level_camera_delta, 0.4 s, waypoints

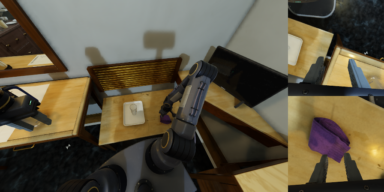R 183 806 403, -1 100 1, -80 0 -60, 30. L -382 338 132, 0 100 0, -91 0 -42, 46. Base. Head -25 52. Camera 1361, 0 79 61, 100 0 0

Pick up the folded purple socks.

R534500501500428500500 L500500500 B500500500
